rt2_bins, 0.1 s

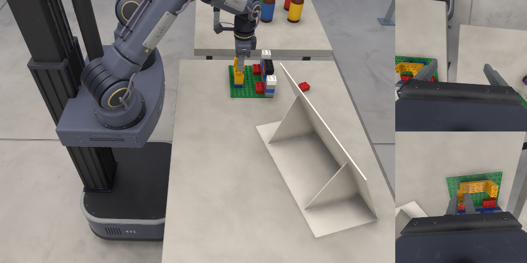R 454 91 112, 0 0 -100, 1 100 0, 14. L 367 342 163, 0 0 -100, 0 100 0, 110. Base. Camera 328 -894 851, -2 67 -75, 100 3 0

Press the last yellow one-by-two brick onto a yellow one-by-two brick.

0 128 129 123 127 129 131 254 128 128 128 128 128 128 0 128 128 128
